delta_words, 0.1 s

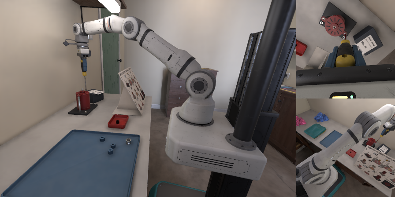R -404 118 900, 0 100 1, -60 0 80, 31. Base. Camera 1164, 2 31 95, 100 -6 0

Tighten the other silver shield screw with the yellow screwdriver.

R right 1 down 5 cw 3 close 10 B500500500
